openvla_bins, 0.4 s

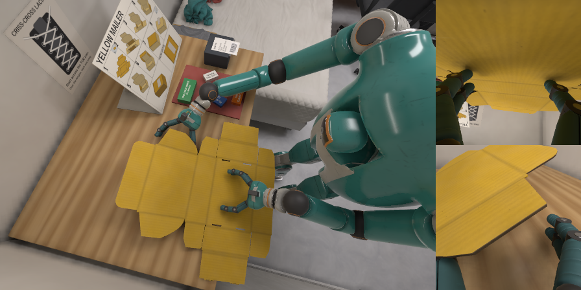R -171 -5 752, -59 80 13, -80 -60 7, 118, tips 0 -68 145, 12 67 147, -12 67 147. L 39 160 709, -79 -3 62, -25 92 -29, 111, tips 0 66 145, 12 -63 147, -12 -62 147. Base. Camera 741, 5 -34 -94

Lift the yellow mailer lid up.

128 128 128 128 128 128 238 128 128 129 128 128 128 128 128 128 128 128 129 128 128 128 220 128 127 127 128 128 128 128 128 128 128 128 128
